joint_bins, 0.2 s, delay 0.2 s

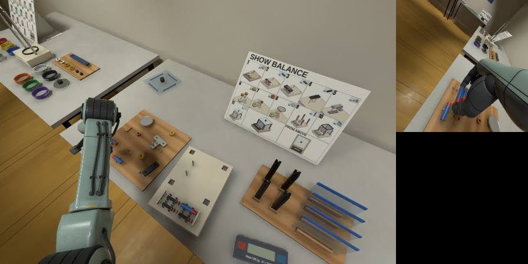R joints -62 24 77 26 -75 -46, 282 592 93, 0 0 -100, -29 96 0, 29, tips 19 23 149, 19 87 150, 8 54 76, -14 51 67. Torso joints 680. Base. Camera 347 68 661, 34 50 -79, 80 -60 -3

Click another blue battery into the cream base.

137 118 143 132 119 121 30 128 128 128 128 128 128 128 128 128 128 128 128 128 128 128 128
